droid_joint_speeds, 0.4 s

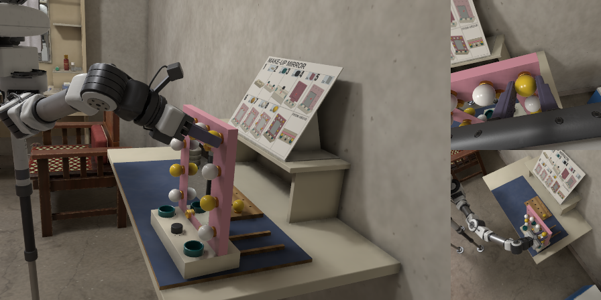R joints 65 94 -58 35 -61 75 -57, 861 -440 306, 80 41 -44, 45 -89 0, 32. Torso joints 549. Base. Camera 909 -1170 501, -2 96 -28, 100 4 7

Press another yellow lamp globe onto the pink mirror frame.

[-0.02, 0.01, 0.00, -0.05, 0.01, 0.02, -0.03, 0.58, 0.000, 0.000, 0.000, 0.000]
